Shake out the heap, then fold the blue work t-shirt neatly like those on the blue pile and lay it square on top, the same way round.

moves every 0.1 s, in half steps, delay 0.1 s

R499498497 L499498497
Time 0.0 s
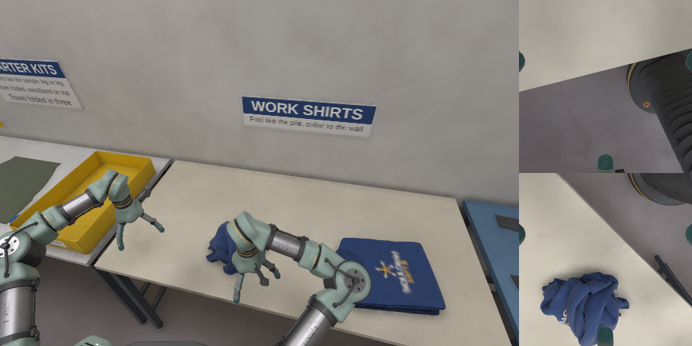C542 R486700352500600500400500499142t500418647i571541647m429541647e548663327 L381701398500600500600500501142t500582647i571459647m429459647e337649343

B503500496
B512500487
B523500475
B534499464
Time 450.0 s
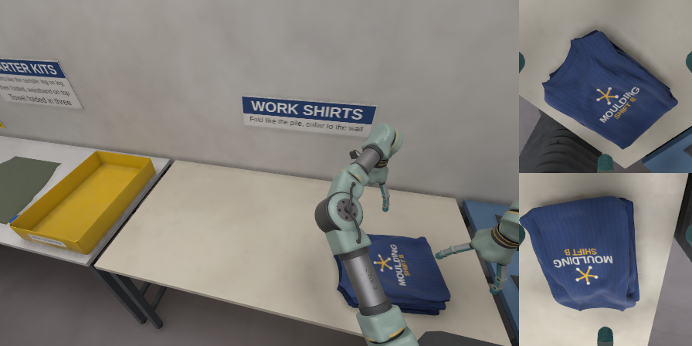C542 R648685353502599514430511429142t500418647i571541646m429541647e713632325 L587674413502600508545492589142t500582646i571459646m429459646e544631353

R534470502496494500500 L497486486
R534470502494494499500 L496486488497498501500
R536470503494494499500 L496486488
R534470502494494499500 L496486488
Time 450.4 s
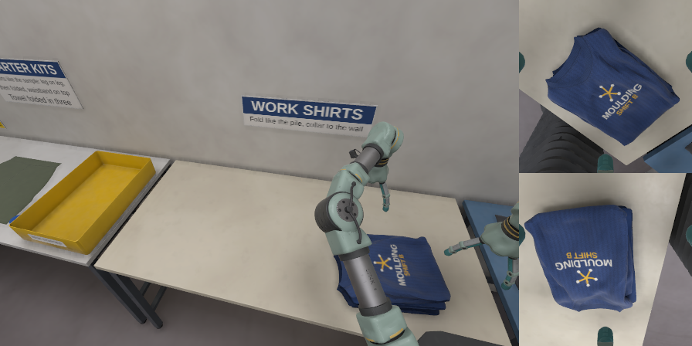C542 R653681354502599511432510427142t500418647i571541646m429541647e716630321 L586672412502600507545493589142t500582646i571459646m429459646e543630353

R533470504496494500500 L496486488497498501500
R533470504496496500500 L496486488
R533470504496496500500 L497486489
R525478501496496500500
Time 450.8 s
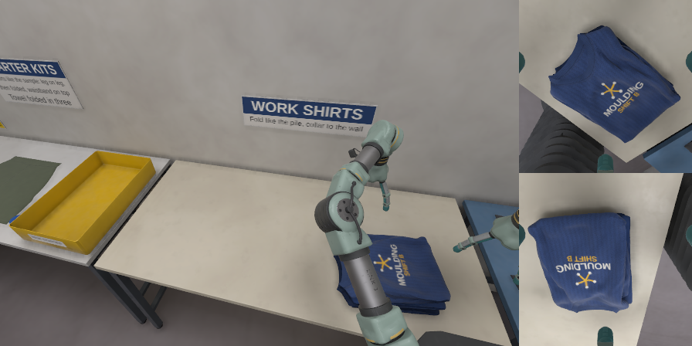C542 R658676354502600508435508425142t500418647i571541646m429541647e719628318 L585670410502600506544494590142t500582646i571459646m429459646e543628352

L500492493
R507494497
hold
hold
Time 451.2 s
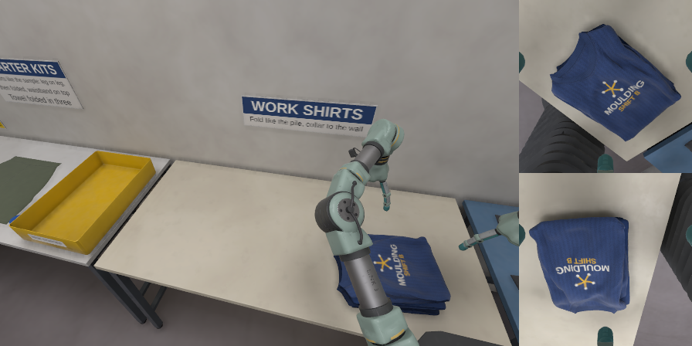C542 R660674355502600507436506424142t500418647i571541646m429541647e720627317 L585669410501600505544495590142t500582646i571459646m429459646e543628351

hold
hold
hold
R499498497
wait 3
R500498496
hold
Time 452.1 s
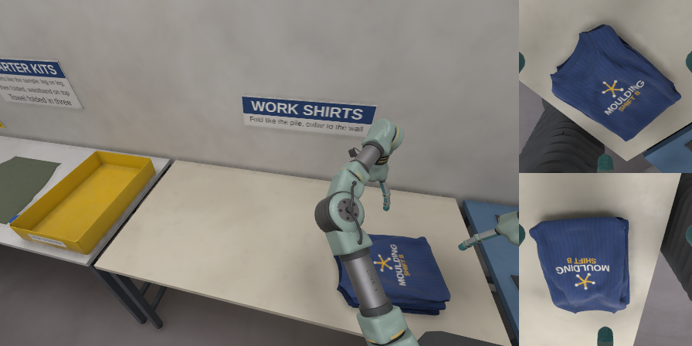C542 R660674355502600507436506424142t500418647i571541646m429541647e720627317 L585669410501600505544495590142t500582646i571459646m429459646e543628351

hold
hold
hold
hold
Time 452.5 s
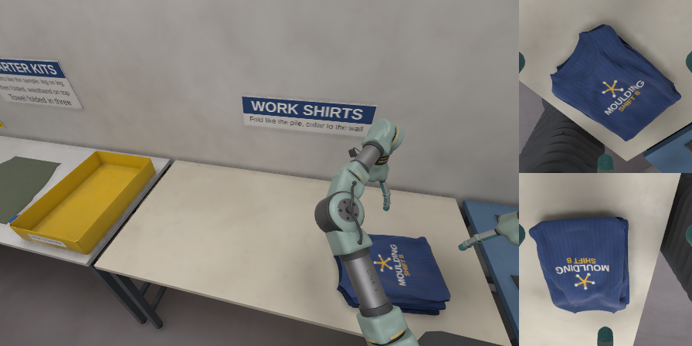C542 R660674355502600507436506424142t500418647i571541646m429541647e720627317 L585669410501600505544495590142t500582646i571459646m429459646e543628351

hold
hold
hold
hold
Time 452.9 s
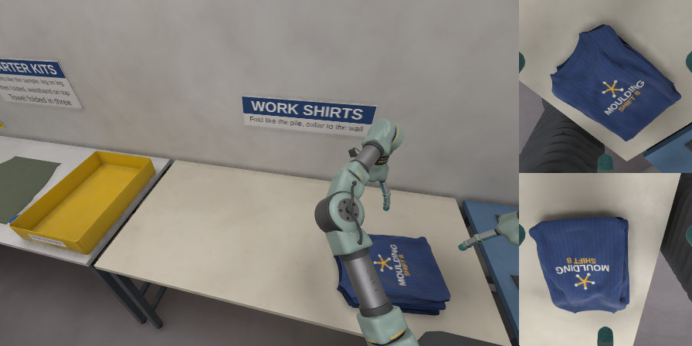C542 R660674355502600507436506424142t500418647i571541646m429541647e720627317 L585669410501600505544495590142t500582646i571459646m429459646e543628351

done
